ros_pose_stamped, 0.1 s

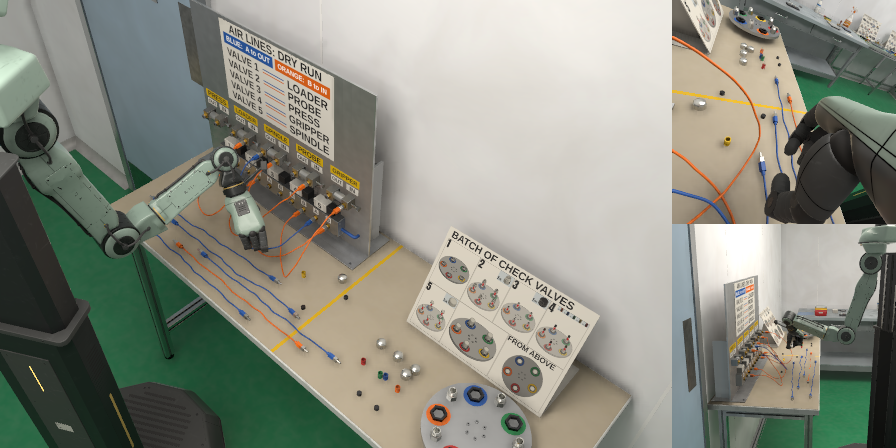R 361 -381 119, 11 -14 -98, -85 -53 -2, 16, tips 22 32 129, 23 80 130, 8 53 89, -13 49 79. Base. Camera -845 -903 1464, 69 18 -70, 25 -97 0
pose: {position: {x: 0.3615, y: -0.3811, z: 0.1193}, orientation: {x: 0.870, y: -0.485, z: 0.082, w: 0.036}}
gripper: {position: 0.0158}
thumb: {thumb_x: 0.0219, thumb_y: 0.0318, thumb_z: 0.1290}
index: {index_x: 0.0230, index_y: 0.0804, index_z: 0.1304}
middle: {middle_x: 0.0083, middle_y: 0.0529, middle_z: 0.0893}
ring: {ring_x: -0.0134, ring_y: 0.0485, ring_z: 0.0792}
base: {forward: 0.0000, left: 0.0000, turn_left: 0.000}

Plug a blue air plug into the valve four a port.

pose: {position: {x: 0.3423, y: -0.3916, z: 0.0839}, orientation: {x: 0.829, y: -0.552, z: 0.075, w: 0.046}}
gripper: {position: 0.0157}
thumb: {thumb_x: 0.0220, thumb_y: 0.0315, thumb_z: 0.1292}
middle: {middle_x: 0.0083, middle_y: 0.0529, middle_z: 0.0889}
ring: {ring_x: -0.0134, ring_y: 0.0488, ring_z: 0.0787}
